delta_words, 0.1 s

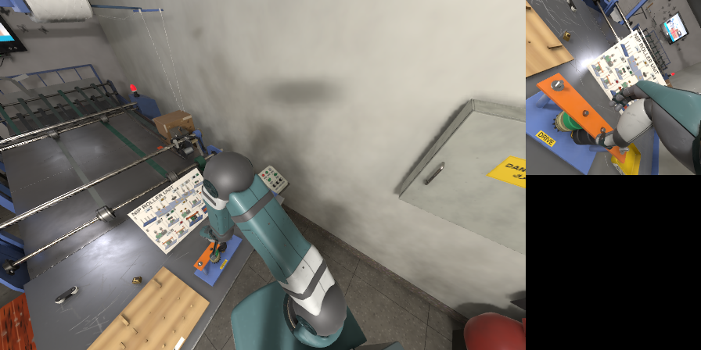R -233 792 388, 8 98 15, -89 0 46, 58, tips 15 10 125, 24 83 126, 7 84 125. Base. Camera 993, 0 69 72, 100 0 0

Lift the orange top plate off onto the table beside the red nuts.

R down 6 near 1 tipaway 0 open 1t500500500i500500500m500500500 B500500500
